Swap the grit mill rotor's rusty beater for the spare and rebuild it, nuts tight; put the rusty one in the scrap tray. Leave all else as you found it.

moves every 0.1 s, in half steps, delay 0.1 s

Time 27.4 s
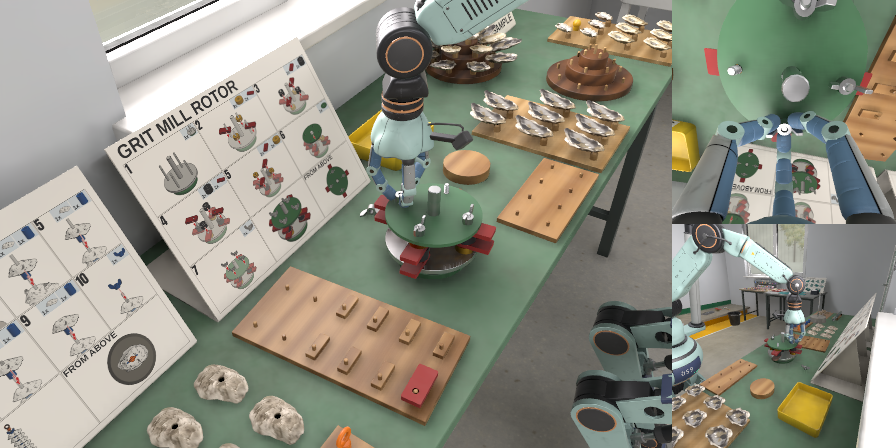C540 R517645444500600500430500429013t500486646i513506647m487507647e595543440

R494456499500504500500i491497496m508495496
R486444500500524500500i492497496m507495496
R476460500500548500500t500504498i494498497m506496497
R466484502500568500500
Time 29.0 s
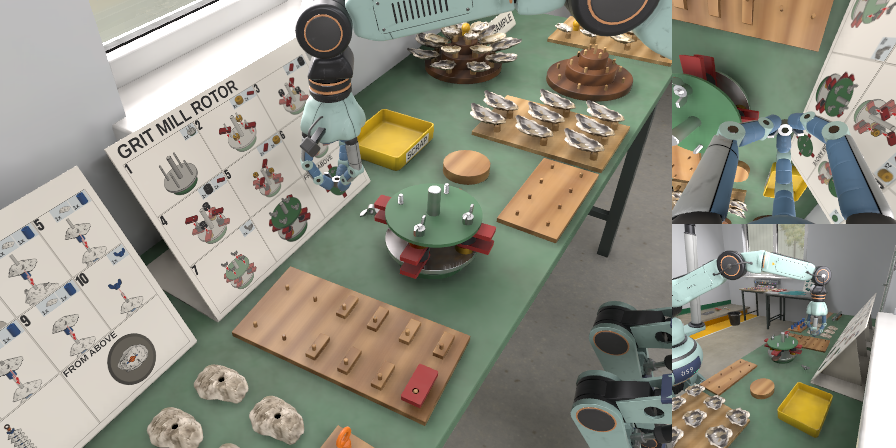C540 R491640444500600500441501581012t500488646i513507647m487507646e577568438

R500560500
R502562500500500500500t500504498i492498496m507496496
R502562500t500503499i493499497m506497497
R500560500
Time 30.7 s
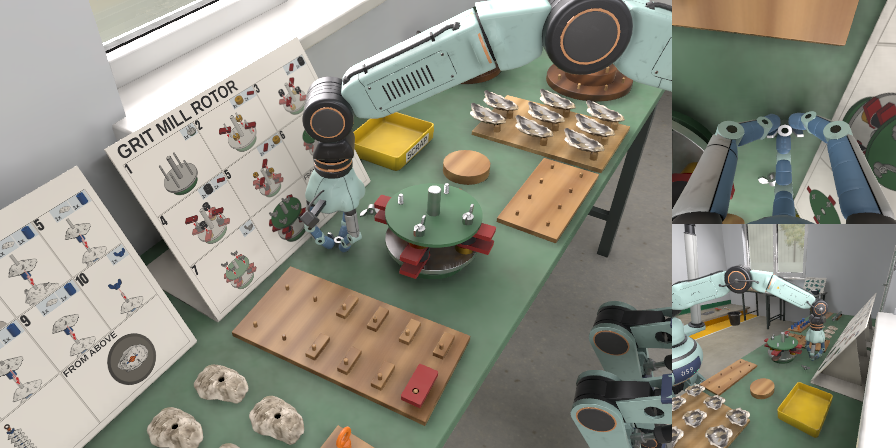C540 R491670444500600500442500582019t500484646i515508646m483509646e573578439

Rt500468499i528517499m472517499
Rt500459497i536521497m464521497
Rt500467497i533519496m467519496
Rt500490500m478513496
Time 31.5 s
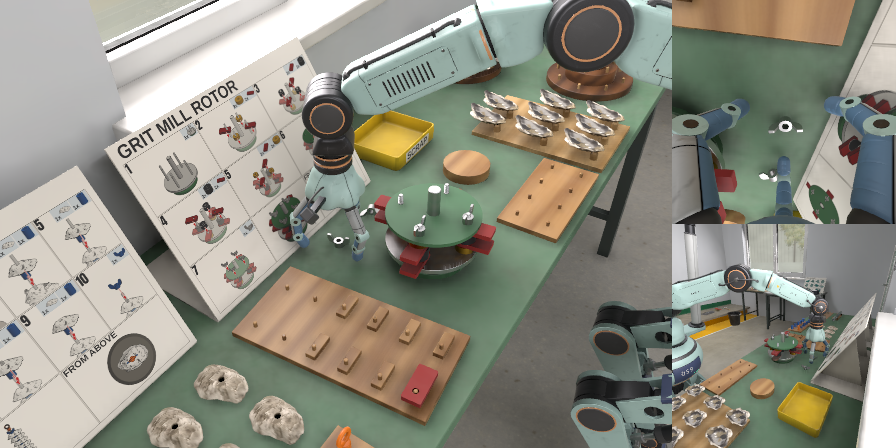C540 R491664444500600500442500581086t500450646i545526646m455526646e574576439

R507416491500486500500m504498501
R513408482500474500500
R518406475500464500500
R523410468500452500500
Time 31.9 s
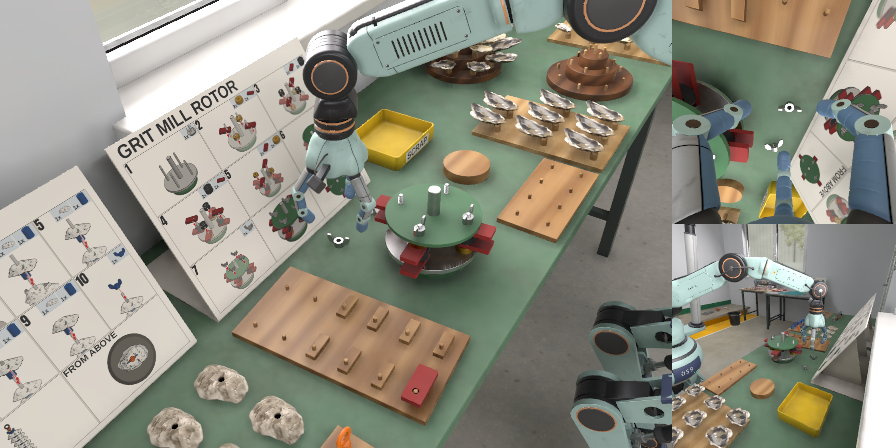C540 R493646440499600500428500570083t500451646i543525646m457525647e579564437

R528422461500442498500
R531452454500434498500
R534482450500430498500
R533500454500432498500
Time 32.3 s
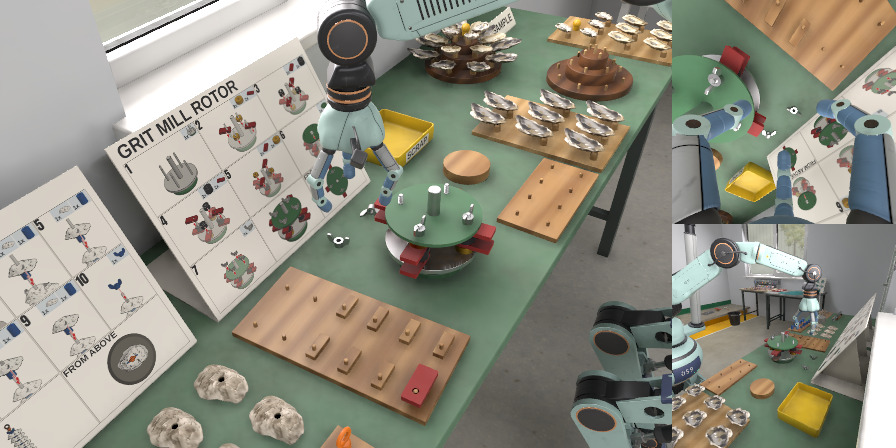C540 R501635429500600500403500522083t500451646i543525646m457525647e585553433

R528508459500440500500
R518518475500462500500
R508524488500482500500
R502518498
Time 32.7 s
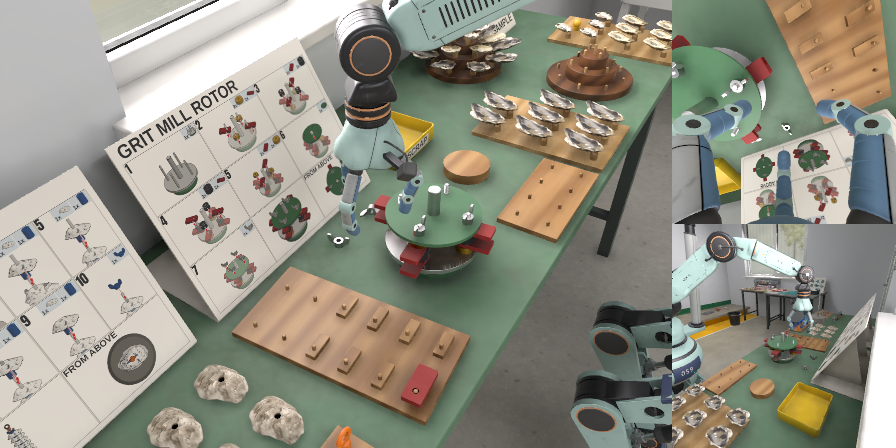C540 R504639425500600500400500498083t500451646i543525646m457525647e587550431

hold
hold
R500500500
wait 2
R500510500
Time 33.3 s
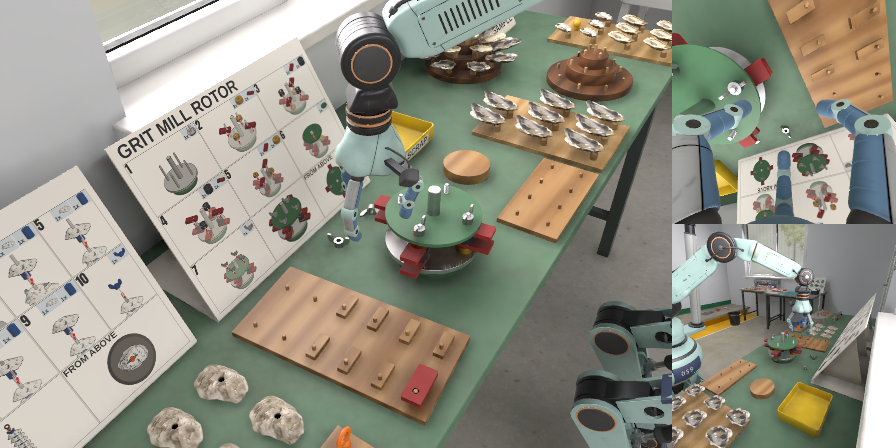C540 R504639425500600500400500498083t500451646i543525646m457525647e587550431

R502520500
R502526498
R503526495
R511518478
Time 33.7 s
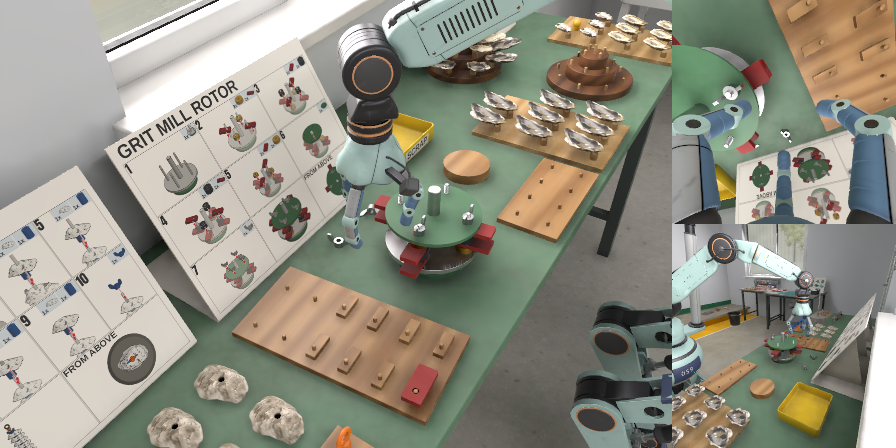C540 R505645424500600500400500498083t500451646i543525646m457525647e586552431

R520506464
R538498471
R551498490
R547500516
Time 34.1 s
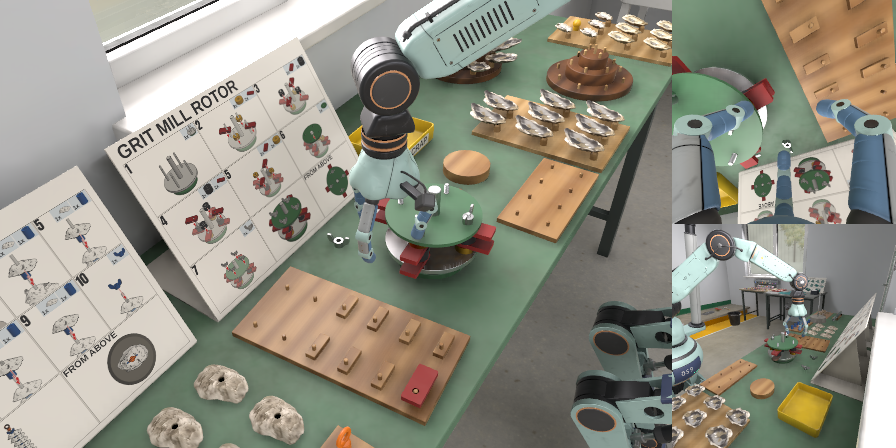C540 R513645419499600500400499498081t500454646i543525646m457525647e591546430

R531500537t500496501
R504500550
R482498548t500496501
R463498533
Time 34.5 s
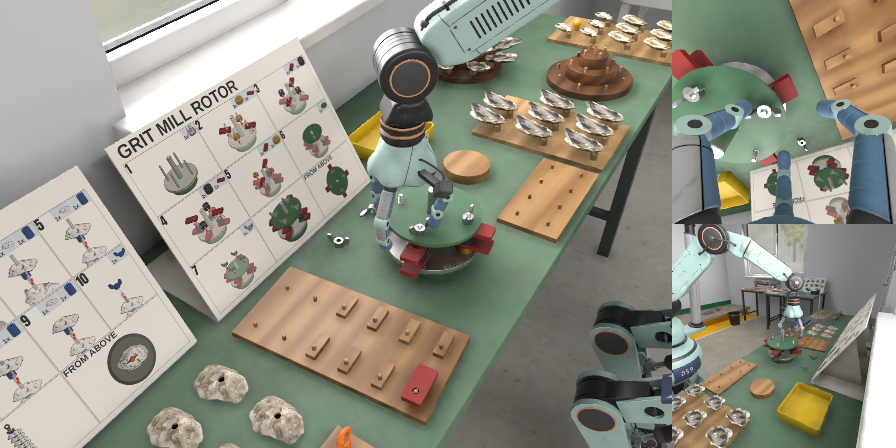C540 R514645428500600500400500498084t500449647i543525646m457525647e592544433

R451500510
R454500481
R469500461t500504499
R494500450t500505499
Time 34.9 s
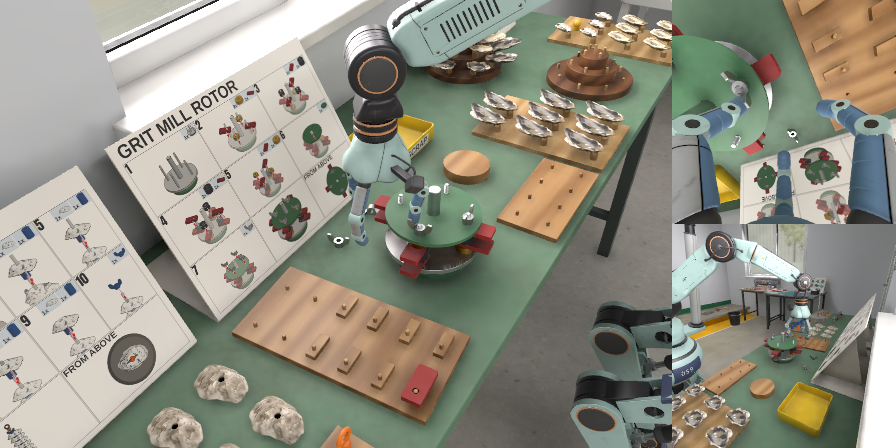C540 R505645426500600500400500498085t500447647i543525646m457525647e587551432

R518500450t500506499
R539500465
R551500490
R546500519
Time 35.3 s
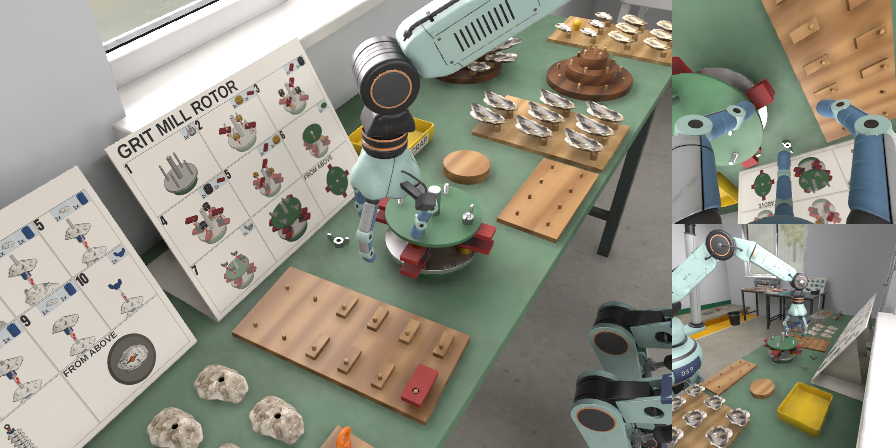C540 R513645419499600500400499498080t500455646i543525646m457525647e591546430

R531500539t500496501
R506500548
R481498546t500495501
R461498531t500497500
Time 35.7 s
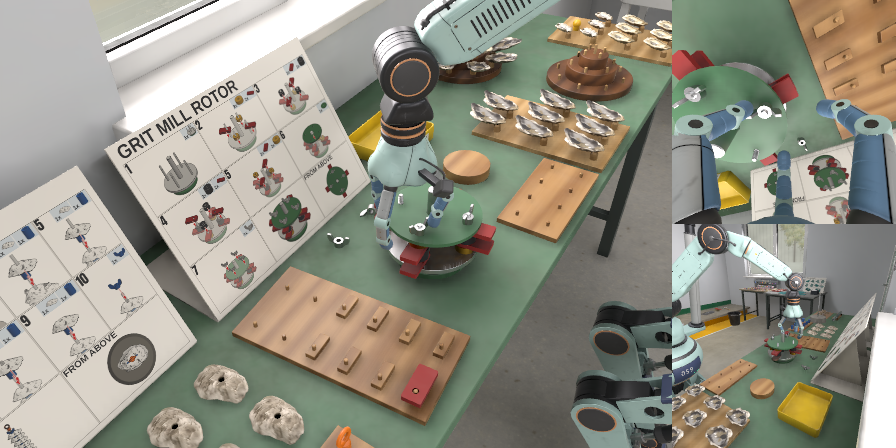C540 R513645429500600500400500498084t500449647i543525646m457525647e593544433

R450500506
R454500481
R467500461t500504500
R494498450t500505500
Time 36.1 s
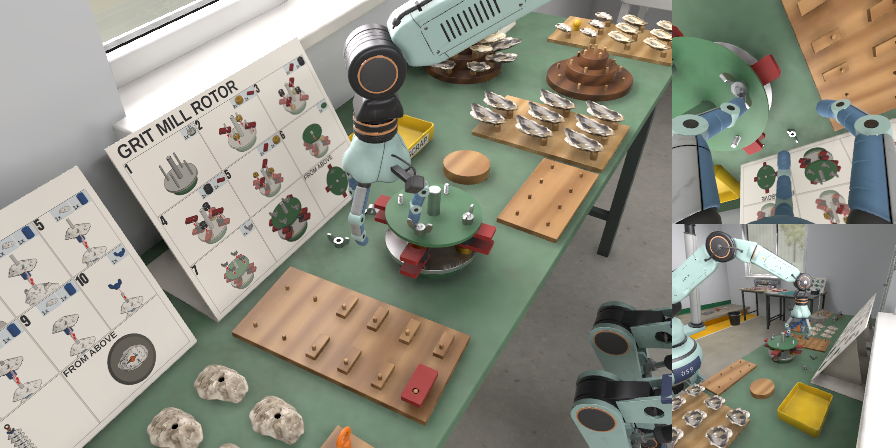C540 R505644425500600500400500498085t500447647i543525646m457525647e587551432

R520498450500500500500t500505500
R541500469t500503500
R552500493
R544500521t500498500
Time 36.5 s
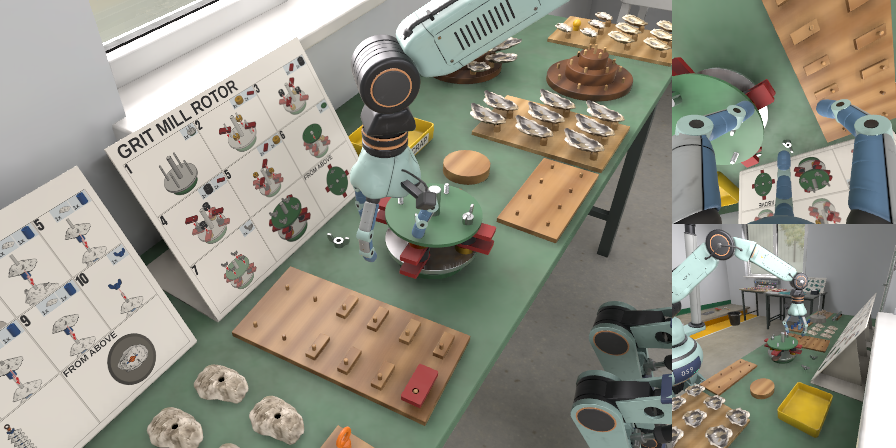C540 R512644419500600500400500498080t500455646i543525646m457525647e591546430

R531498539t500496500
R504498548t500495500
R479498546t500495500
R458500529
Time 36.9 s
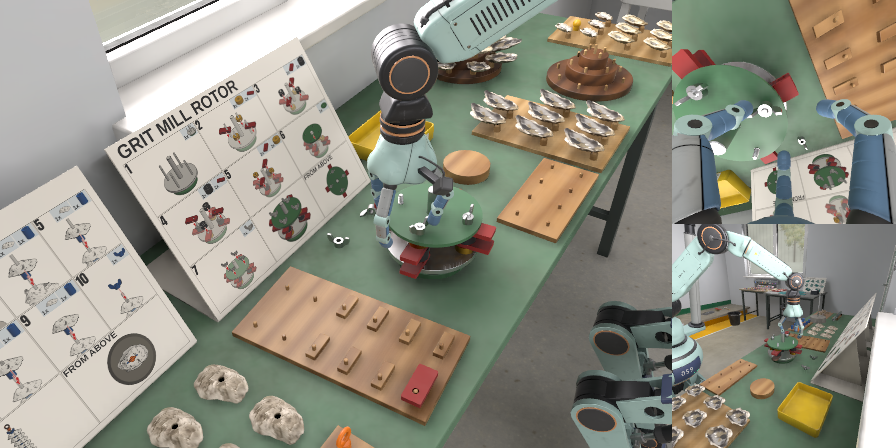C540 R514644428500600500400500498083t500450647i543525646m457525647e593544433

R450502506
R456502479t500502500
R471500458t500504500
R496500450t500505500
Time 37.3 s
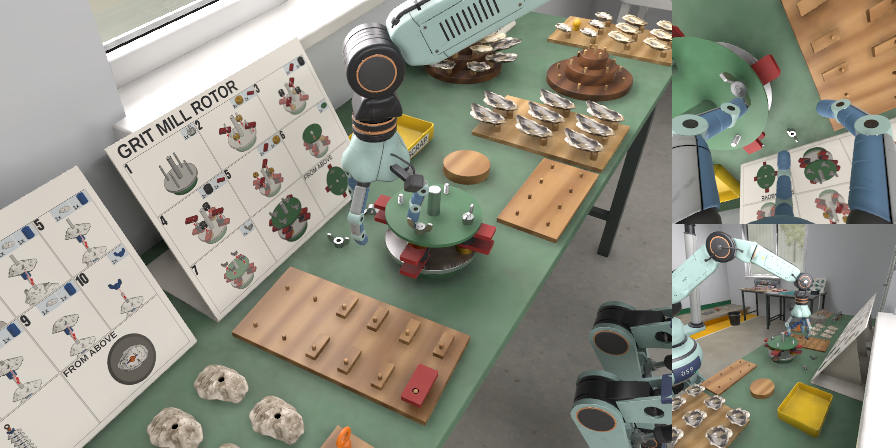C540 R505644424501600500400501498084t500448646i543525646m457525647e587551432

R520502452t500505500
R539500469t500503500
R550498494
R544500521t500498500
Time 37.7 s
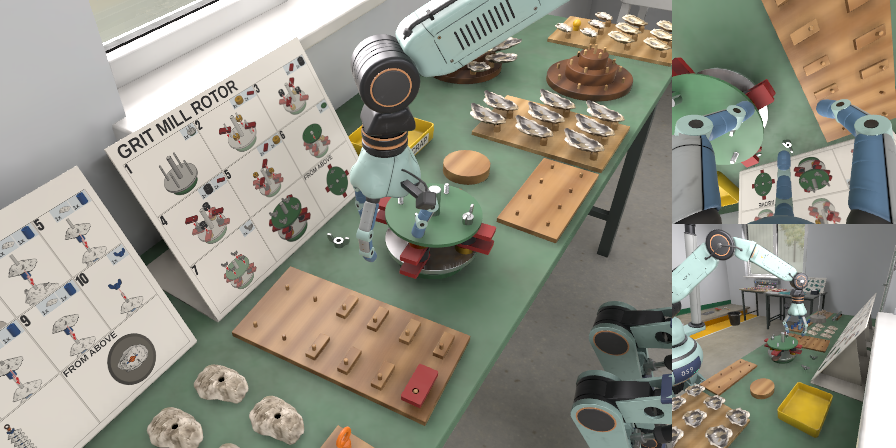C540 R513644419500600500400500498079t500456646i543525646m457525647e591546429

R529500542
R504500550t500495501
R480500548t500495501
R458500529
